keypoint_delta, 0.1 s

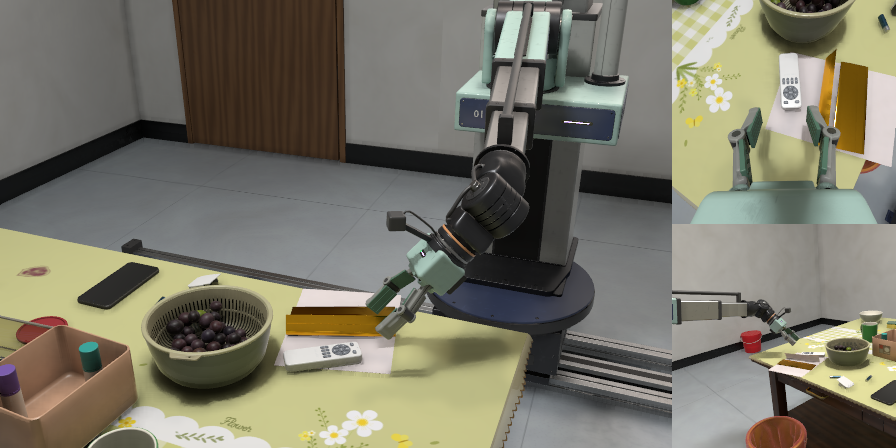R 55 558 889, -70 71 -12, -17 0 99, 58. Camera 637, -1 42 91, 100 2 0

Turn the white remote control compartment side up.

R498506500501499499501500499
